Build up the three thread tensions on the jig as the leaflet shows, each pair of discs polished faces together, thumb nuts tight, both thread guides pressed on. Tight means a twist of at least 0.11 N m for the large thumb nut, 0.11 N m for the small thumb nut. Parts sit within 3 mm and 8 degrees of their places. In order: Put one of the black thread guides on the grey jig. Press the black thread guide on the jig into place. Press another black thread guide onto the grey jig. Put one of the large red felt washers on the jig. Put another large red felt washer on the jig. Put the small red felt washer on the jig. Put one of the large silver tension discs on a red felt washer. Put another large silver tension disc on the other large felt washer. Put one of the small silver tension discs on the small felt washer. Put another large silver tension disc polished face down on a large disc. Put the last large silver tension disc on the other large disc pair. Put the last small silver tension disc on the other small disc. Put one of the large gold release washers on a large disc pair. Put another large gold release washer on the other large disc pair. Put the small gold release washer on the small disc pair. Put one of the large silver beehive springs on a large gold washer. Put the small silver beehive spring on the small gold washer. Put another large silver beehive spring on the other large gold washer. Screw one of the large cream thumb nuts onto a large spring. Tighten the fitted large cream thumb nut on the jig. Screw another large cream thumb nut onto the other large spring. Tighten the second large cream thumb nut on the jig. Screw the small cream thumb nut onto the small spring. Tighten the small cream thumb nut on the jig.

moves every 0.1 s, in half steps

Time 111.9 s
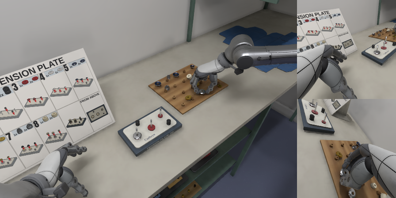C543 R549645416500600501403500523025t515529634i525569635m506570636r489545566e651578371 L446634320537589526531515406104t509510633i525388635m506387635r489387631e405572204

R500440498
R499426498
R495418497
R490424491
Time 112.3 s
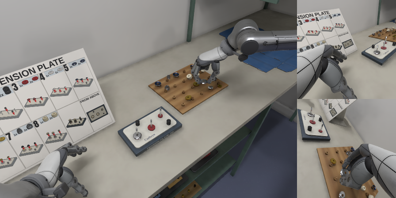C543 R549630416500600501403500523025t515529634i525569635m506570636r489545566e651569371 L446634320537589526531515406104t509510633i525388635m506387635r489387631e405572204

R473442475
R455464456
R443484445
R440494443t500506499i500498500r500500499
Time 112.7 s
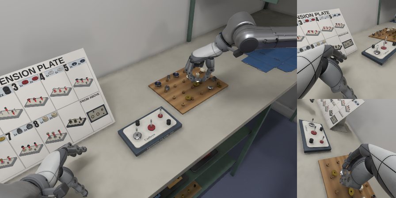C543 R539623407500600501403500523025t515529634i525569635m506570636r489545566e648570373 L446634320537589526531515406104t509510633i525388635m506387635r489387631e405572204

R438498440t500506499
R438498440t500506499m500495499
R438496440t500506499r500500499
R438496440t500506498
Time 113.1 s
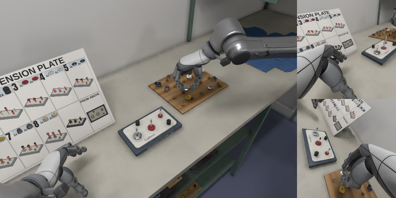C543 R528623397500600501403500523024t515529634i525569636m506570636r489545565e640580379 L446634320537589526531515406104t509510633i525388635m506387635r489387631e405572204

R439498444t500507498
R441498447t500506498
R441496447t500506499
R439496444t500506499m500495498
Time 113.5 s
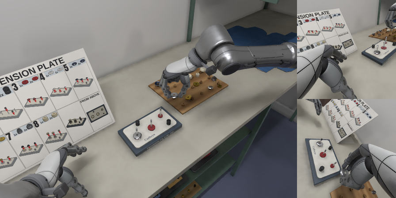C543 R513623385500600501403500523024t515529634i525569636m506570636r489545564e627589384 L446634320537589526531515406104t509510633i525388635m506387635r489387631e405572204

R440498443t500506499r500501499
R442498443t500506499
R442500443t500506499
R441502445t500506499
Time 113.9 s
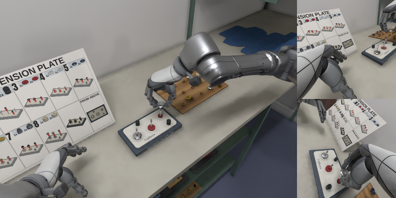C543 R501623373500600501403500523024t515529634i525569636m507570636r489546563e611597388 L445634320537589526531515406104t509510633i525388635m506387635r489387631e405572204

R450508449t500506499
R462516460t500507498
R481522475t500507498
R495524488t500506499
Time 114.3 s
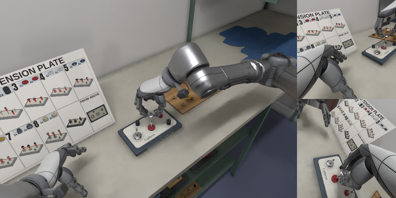C543 R494627366500600501403500523024t515529634i525569636m507570636r489546563e599602389 L445634320537589526531515406104t509510633i525388635m506387635r489387631e405572204

R502520499t499506499
R501514502t499506499
R502510500t499507499
R500510498t499506499
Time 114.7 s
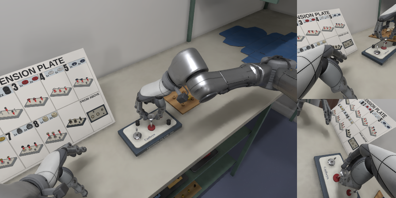C543 R494630367500600501403500523024t515529634i525569636m507570636r489546563e600605388 L445634320537589526531515406104t509510633i525388635m506387635r489387631e405572204

R500510498t499506499
R500508500t499506498
Rt499506498
Rt499506498
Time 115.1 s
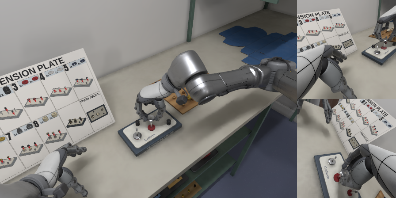C543 R493632367500600501403500523024t515529634i525569636m507570636r489546563e600606387 L445634320537589526531515406104t509510633i525388635m506387635r489387631e405572204

R502500499t499506499
Rt499506499
Rt499506499
Rt499507499
Rt499507499
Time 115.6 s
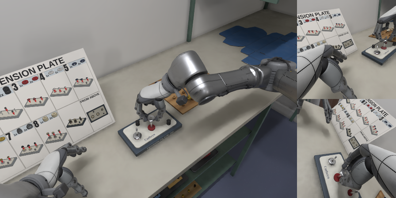C543 R493632367500600501403500523024t515529634i525569636m507570636r489546563e600606387 L445634320537589526531515406104t509510633i525388635m506387635r489387631e405572204

Rt499506499
Rt499506499
Rt499506499
Rt499506499
Rt499507498
R502500499t499507498
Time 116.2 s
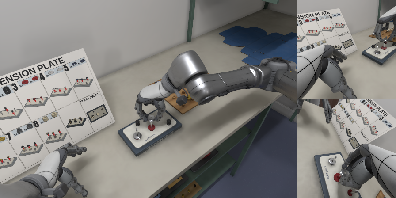C543 R493632367500600501403500523024t515529634i525569636m507570636r489546563e600606387 L445634320537589526531515406104t509510633i525388635m506387635r489387631e405572204

R502502499t499506498
R502504499t499506499
R500504498t499506499
R500506498t499506499
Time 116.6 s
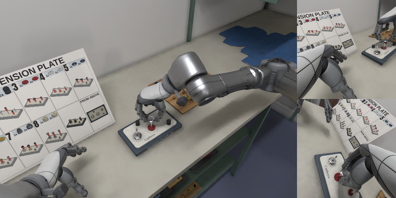C543 R493633367500600501403500523024t515529634i525569636m507570636r489546563e600607387 L445634320537589526531515406104t509510633i525388635m506387635r489387631e405572204

R500508498t499506499
R502508499t499506499
R502506499t499506499
R502504499t499507499
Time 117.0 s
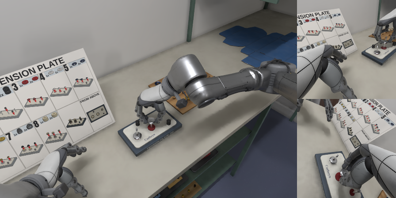C543 R493635367500600501403500523024t515529634i525569636m507570636r489546563e600608387 L445634320537589526531515406104t509510633i525388635m506387635r489387631e405572204

Rt499507499
Rt499506499
R502500499t499506498
Rt499506498
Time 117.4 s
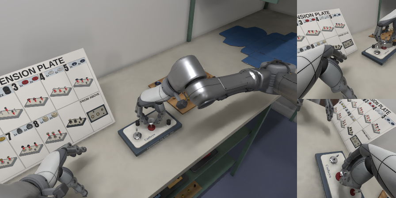C543 R493635366500600501403500523024t515529634i525569636m507570636r489546563e601608386 L445634320537589526531515406104t509510633i525388635m506387635r489387631e405572204

Rt499506498
Rt499506499
R500500500t499506499
R500504500t499506499
R502508499t499506499
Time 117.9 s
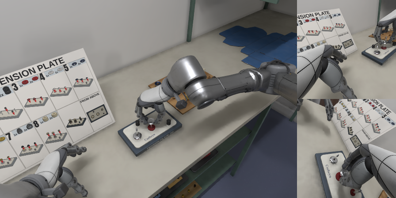C543 R493635367500600501403500523024t515529634i525569636m507570636r489546563e600609386 L445634320537589526531515406104t509510633i525388635m506387635r489387631e405572204

R502512499t499506499
R502514499t499506499
R502516499t499507499
R502516499t499506499
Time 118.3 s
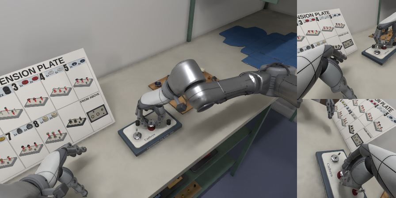C543 R493639366500600501403500523024t515529634i525569636m507570636r489546563e601611385 L445634320537589526531515406104t509510633i525388635m506387635r489387631e405572204

R502514499t499506498
R502510499t499506498
R502506499t499506498
R502504499t499506499
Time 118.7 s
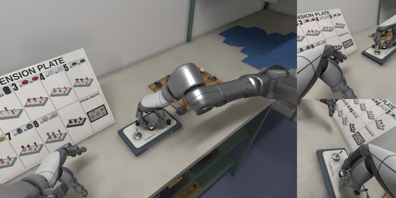C543 R494641366500600501403500523024t515529634i525569636m507570636r489546563e602612385 L445634320537589526531515406104t509510633i525388635m506387635r489387631e405572204

Rt499506499
Rt499506499
Rt499506499
Rt499506499
Rt499503500i500499500m500497499
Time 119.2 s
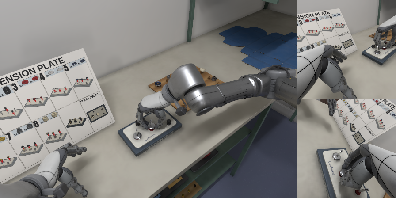C543 R494642366500600501403500523024t515529634i525569636m507570636r489546563e602612384 L445634320537589526531515406104t509510633i525388635m506387635r489387631e405572204

Rt500500499i500499500m500499500
Rt500499500i500501500m500501500
hold
Rt500499500i500502500m500501500
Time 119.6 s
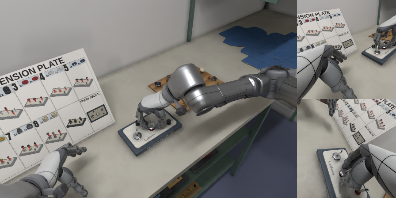C543 R494642366500600501403500523027t515527634i525570636m507571636r489546563e602612384 L445634320537589526531515406104t509510633i525388635m506387635r489387631e405572204

Rt500499500i500502500m500501500
Rt499495500i500505500m500505500
Rt499494500i500508500m500508499r500499504
Rr500499505
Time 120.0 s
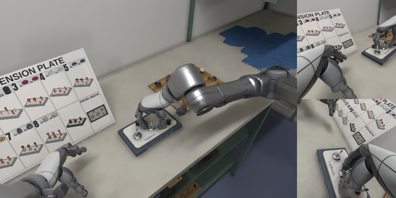C543 R494642366500600501403500523037t514523634i525576636m507576635r490545565e602612384 L445634320537589526531515406104t509510633i525388635m506387635r489387631e405572204

Rt500499500r500499506
Rr500499504
Rm500505501r500499503
hold
hold
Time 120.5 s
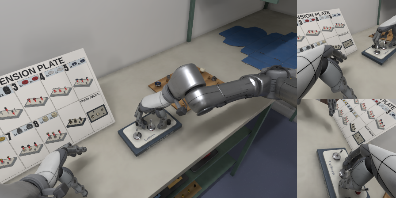C543 R494642366500600501403500523039t514522634i526579636m506577635r490543571e602612384 L446634320537589526531515406104t509510633i525388635m506387635r489387631e405572204

R500484498m501506501
R500464498
R500442498m500502500
R504428501m500498500
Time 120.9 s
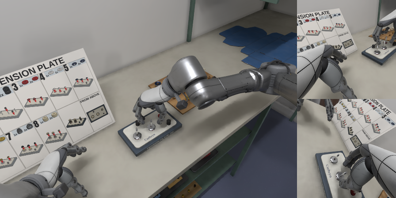C543 R494633366500600501403500523042t514523634i526579636m507582636r490543571e601609386 L445634320538589526531515406104t509510633i525388635m506387635r489387631e405572204

R518428512
R532438522500502500500t500502500i500497500m500498500
R547462538500504500500t501504500i500496500m500496500
R555484546500504500500t500503500i500498500m500498500
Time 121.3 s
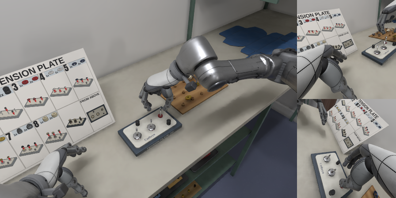C543 R500623372500600501403499525036t514525634i526576636m507578636r490543571e606599389 L445634320538589526531515406104t509510633i525388635m506387635r489387631e405572204

R562498552500504500500t500506499i500497499m500496499r500500498
R566500553500504500500t500501500i500499500m500498500r500500501
R566500553500506500500t500503499i500498499m500498499r499500500
R564498552t500498500i500501500m500499500r500500501
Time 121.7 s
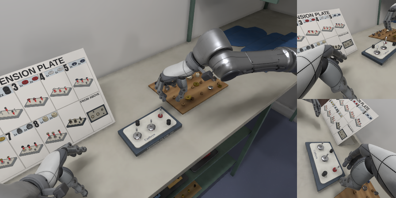C543 R514623383499600501404499528030t515528634i525574635m507575635r489543571e623592385 L446634320538589526531515406104t509510633i525388635m506387635r489387631e405572204

R562498552500504498500
R562498552500506498500
R560500551500506500500
R560500551500504500500
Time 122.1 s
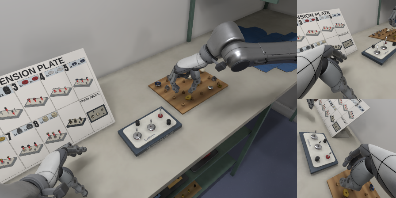C543 R526623394500600501405499531033t515526634i526575635m507575635r490543571e637583380 L446634320538589526531515406104t509510633i525388635m506387635r489387631e405572204

R562500552500504500500
R564500550500506500500
R564498552500506500500
R562496552500506498500
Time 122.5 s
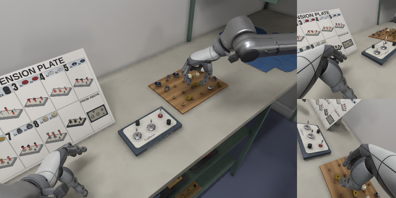C543 R539623405500600501406499534033t515526634i525575635m507575635r490543571e648572374 L446634320538589526531515406104t509510633i525388635m506387635r489387631e405572204

R559498553
R561500554502504500500
R561498554502506500500
R562500552
